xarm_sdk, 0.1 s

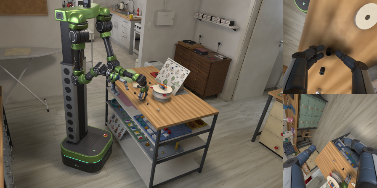R 505 -362 325, 62 -12 -78, -78 -1 -62, 72, tips 0 -45 145, 12 44 147, -12 44 147. L 550 112 21, -3 -7 -100, 38 92 -8, 28, tips 0 23 145, 12 -22 146, -12 -22 146. Base. Camera 1010 -1755 1093, -22 86 -47, 95 29 9
right.set_servo_cartesian([504.7, -362.0, 324.9, -141.3, -5.5, -94.0])
right.set_gripper_position(486)
right.move_thumb(0.0, -45.0, 145.1)
right.move_index(11.5, 44.1, 146.6)
right.move_middle(-11.5, 44.4, 146.8)
left.set_servo_cartesian([550.0, 111.9, 20.6, -175.5, 0.2, 157.6])
left.set_gripper_position(188)
left.move_thumb(0.0, 23.0, 145.2)
left.move_index(11.5, -21.9, 146.4)
left.move_middle(-11.5, -22.1, 146.3)
base.move(0.0, 0.0, 0.0)

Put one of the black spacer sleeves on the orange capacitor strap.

right.set_servo_cartesian([504.7, -362.0, 324.9, -141.3, -5.6, -94.0])
right.set_gripper_position(490)
right.move_thumb(0.0, -45.0, 145.2)
right.move_index(11.5, 44.2, 146.5)
right.move_middle(-11.5, 44.8, 146.8)
left.set_servo_cartesian([550.0, 112.0, 20.0, -175.5, 0.2, 157.6])
left.set_gripper_position(180)
left.move_thumb(0.0, 21.1, 145.2)
left.move_index(11.5, -20.1, 146.4)
left.move_middle(-11.5, -20.3, 146.4)
base.move(-0.1, -0.1, 0.0)
